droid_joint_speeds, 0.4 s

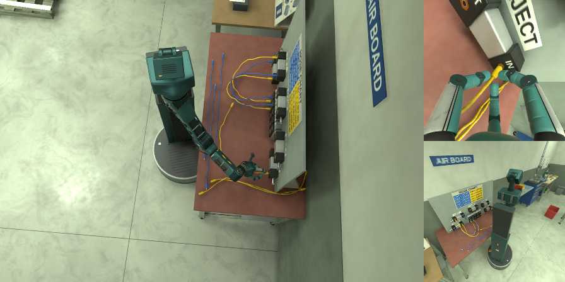R joints -33 29 53 46 -85 -2, 452 431 85, 25 79 -56, 91 1 42, 19, tips 0 -17 152, 15 9 153, -16 9 152. Torso joints 777. Base. Camera 805 -21 2122, -29 9 -95, 22 98 3

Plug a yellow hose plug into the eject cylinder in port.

[0.10, -0.07, -0.28, 0.39, 0.32, -0.66, 0.87, 0.000, 0.000, 0.000, 0.000, 0.000, 0.000, 0.000, 0.000, 0.000, 0.000, 0.000, 0.000, 0.000]
